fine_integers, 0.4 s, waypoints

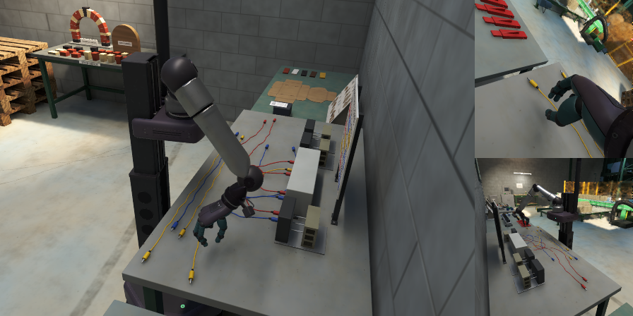R 257 -437 93, 0 0 -100, -94 -35 0, 24, tips 15 27 124, 24 66 125, 7 67 125, -10 41 65, -22 39 60. Base. Camera 400 -1215 855, -9 86 -51, 99 13 5
25688,-43655,9265,25769,-17957,9,2415,1456,2734,12421,2402,6624,12547,665,6674,12510,-983,4061,6547,-2153,3892,5980,0,0,0

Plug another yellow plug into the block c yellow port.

21109,-49738,5250,23167,-21139,-104,2427,1404,2715,12456,2412,6692,12520,664,6726,12558,-984,3982,6571,-2059,3893,5933,22,-6,5
